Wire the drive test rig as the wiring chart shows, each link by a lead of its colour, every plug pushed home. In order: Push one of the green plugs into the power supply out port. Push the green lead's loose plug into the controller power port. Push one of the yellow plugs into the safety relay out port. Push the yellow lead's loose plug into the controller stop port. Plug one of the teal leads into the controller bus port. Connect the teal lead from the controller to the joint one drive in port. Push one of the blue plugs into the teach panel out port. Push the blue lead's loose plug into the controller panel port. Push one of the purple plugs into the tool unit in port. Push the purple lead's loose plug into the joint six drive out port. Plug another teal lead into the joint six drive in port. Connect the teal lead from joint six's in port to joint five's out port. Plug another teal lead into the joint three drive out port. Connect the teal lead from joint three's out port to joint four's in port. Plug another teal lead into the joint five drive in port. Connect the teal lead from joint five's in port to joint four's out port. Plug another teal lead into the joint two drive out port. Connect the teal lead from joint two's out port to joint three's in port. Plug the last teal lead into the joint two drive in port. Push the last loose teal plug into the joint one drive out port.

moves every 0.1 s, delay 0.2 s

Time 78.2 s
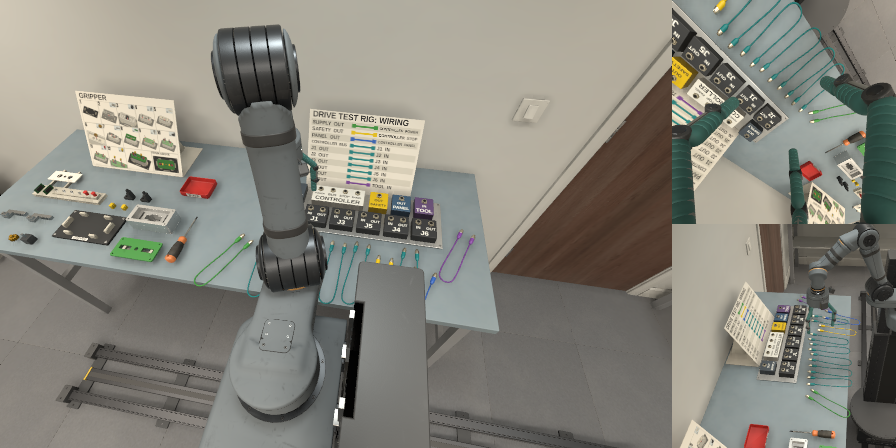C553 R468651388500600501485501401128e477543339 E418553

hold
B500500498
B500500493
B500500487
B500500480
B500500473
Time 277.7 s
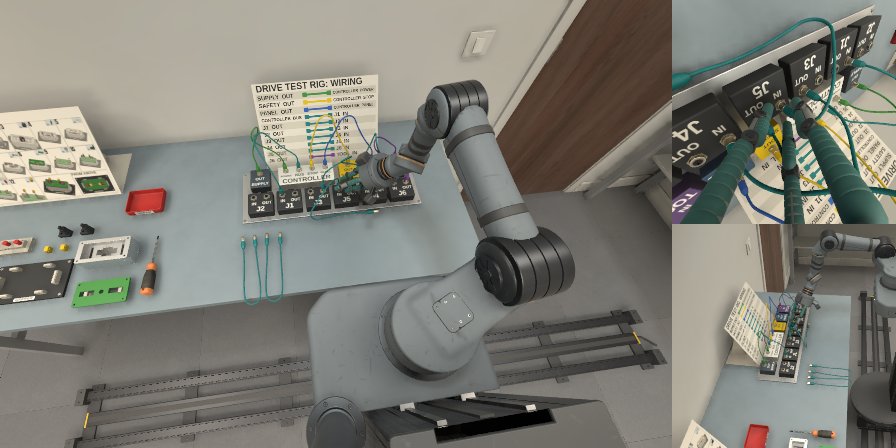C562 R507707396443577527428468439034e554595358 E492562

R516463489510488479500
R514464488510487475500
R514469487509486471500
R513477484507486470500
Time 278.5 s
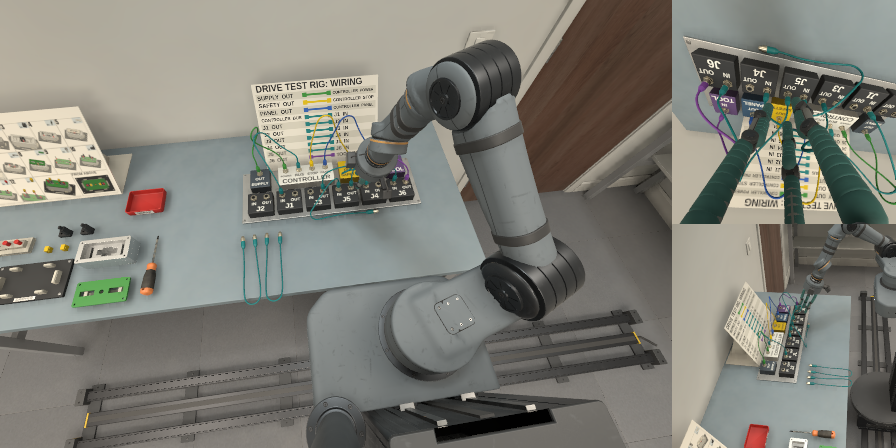C562 R520684385494594535455529415034e544564334 E492562

R508529487496487469500e444530514
R507531490495487471500e443536517
R506531493495488475500e448540515
R505531496495490479500e457542512
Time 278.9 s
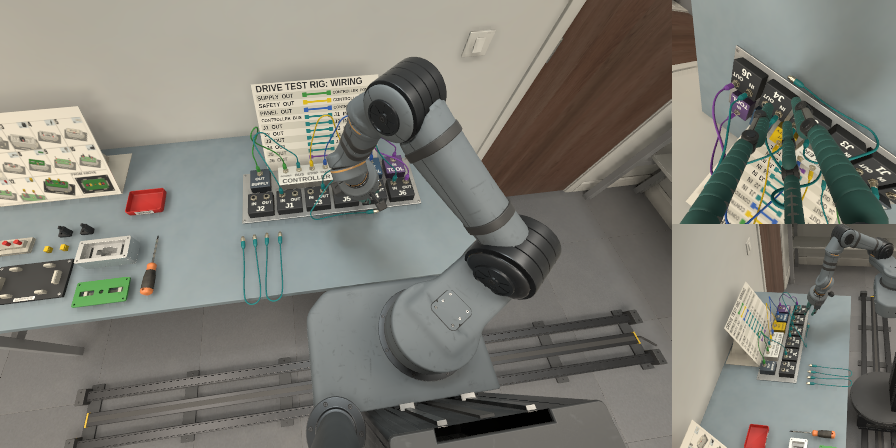C562 R525692378526590535485539409034e524571336 E492562

R504527499496493485500
R503521501497495491500
R503515502498496495500
R502510501499498497500
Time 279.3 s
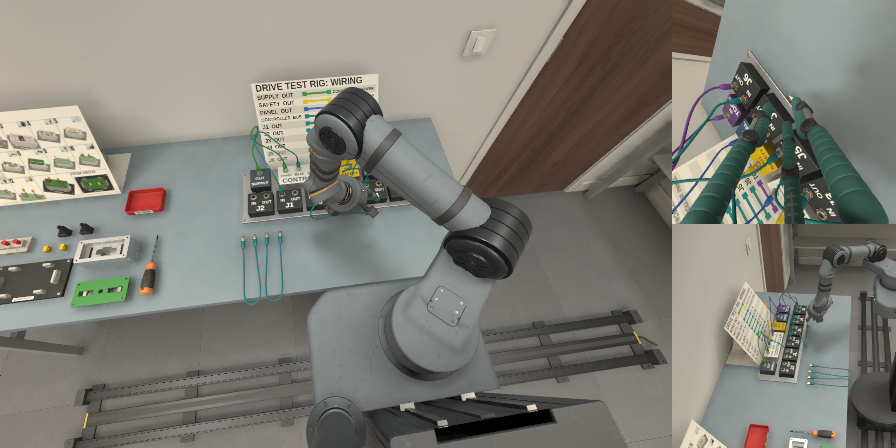C562 R527705376548581534511533406034e506588342 E492562

hold
R499501500
hold
hold
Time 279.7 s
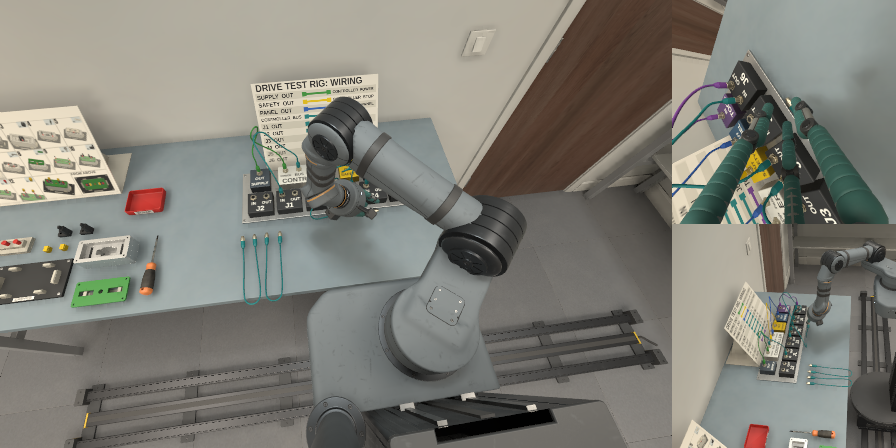C562 R528709377551579534516530406034e502594344 E492562

R505506504501499500500
R509512507
R510513507
R509512507
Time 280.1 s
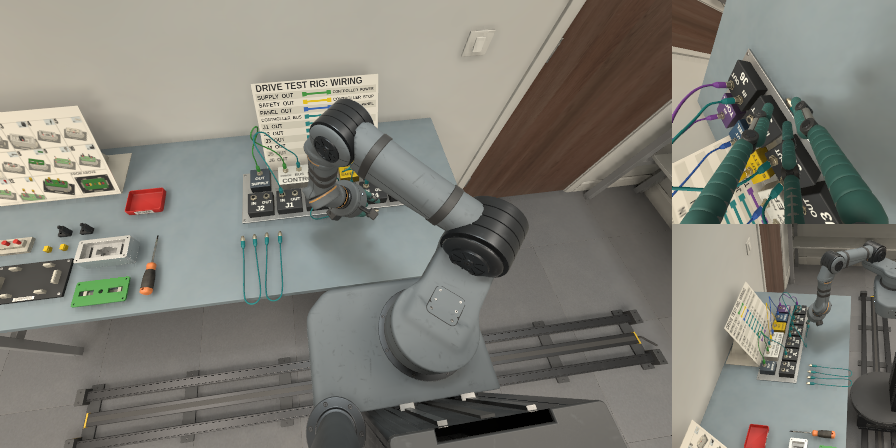C562 R530711378551579535516531406034e503595344 E492562

R507511505
R505510503
R502508502
R501506500
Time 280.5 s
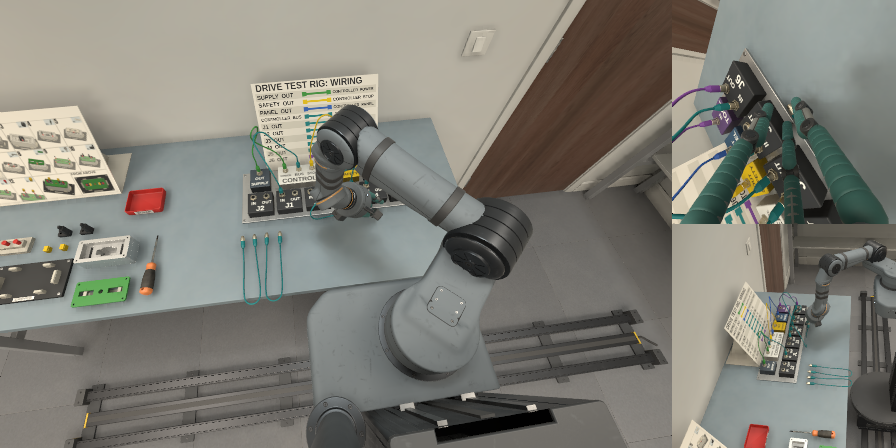C562 R533717381551579535516531406034e506600347 E492562

R500504498
R500502495
R500503493500501499500
R500504492500504498500
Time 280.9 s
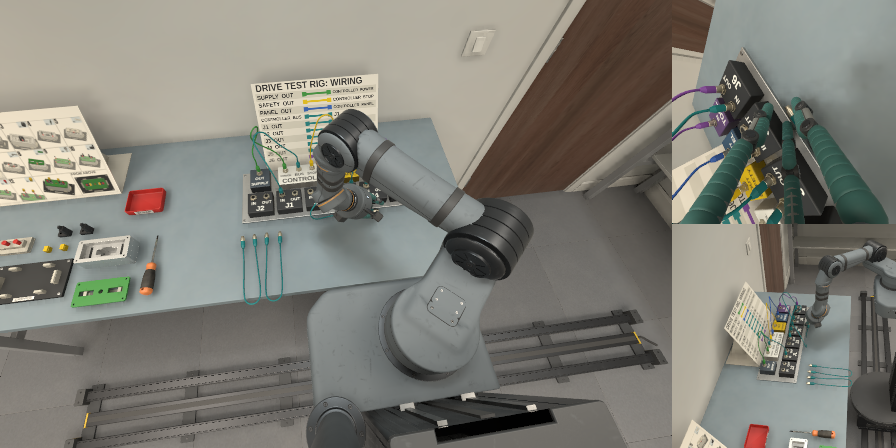C562 R533719381551578535516532407034e506603347 E492562

R499504490500510495500
R498504489501515493500
R496502492502517492500
R496500493502516492500
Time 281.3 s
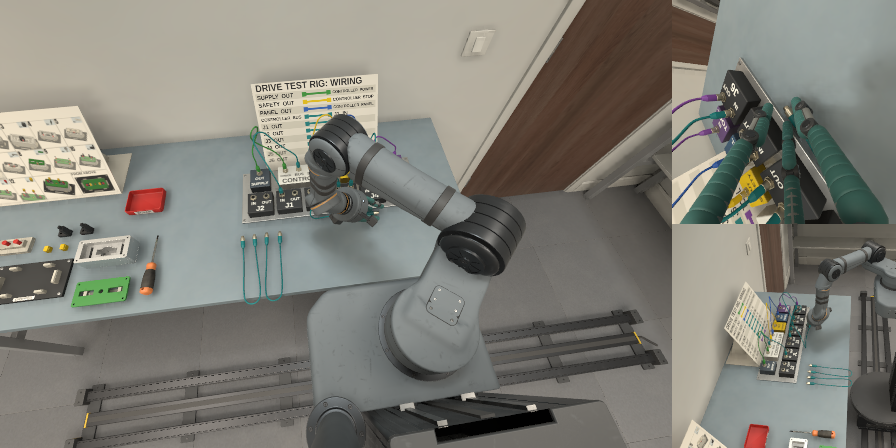C562 R533719378558575531507534406034e502605347 E492562

R498499495501510495500
hold
R500500499
hold
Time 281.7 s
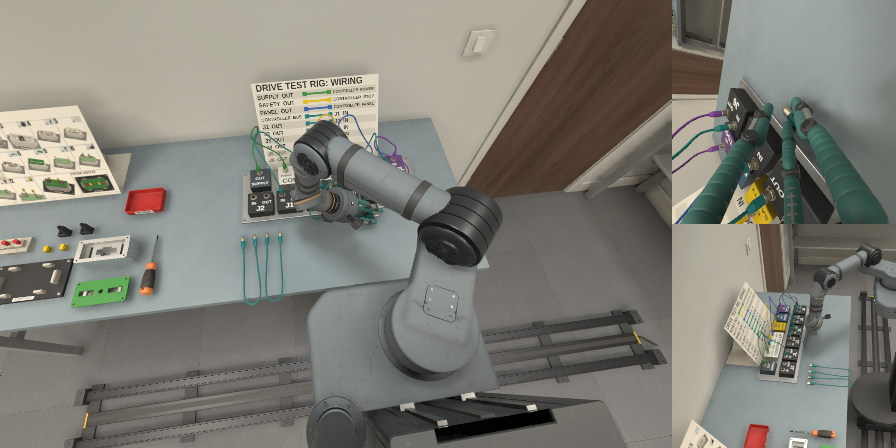C562 R532719375570568521493536407034e494612350 E492562

hold
hold
R495499503501506500496
R491499504501511499500
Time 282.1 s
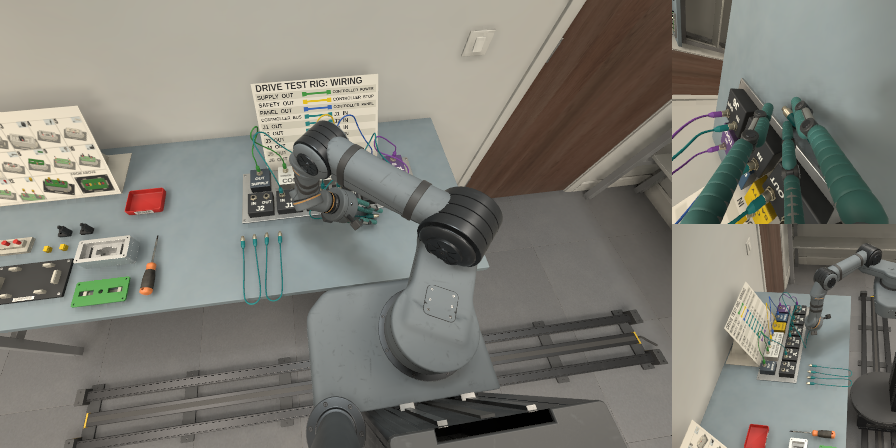C562 R532720375570569521493536407034e494612350 E492562

R492502502500513498500
R496505500501513498470
R499505499501508499500
R500504500
